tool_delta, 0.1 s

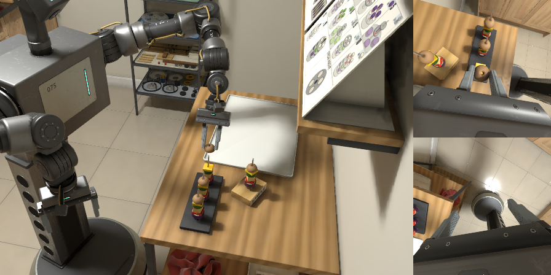R -323 829 667, 0 100 0, -89 0 -45, 110. L 35 877 1029, -11 84 -53, -98 0 20, 33. Base. Camera 1053, 2 63 77, 100 -3 0

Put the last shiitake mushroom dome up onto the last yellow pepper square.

R500500500 L511500508500500500467 B500500500
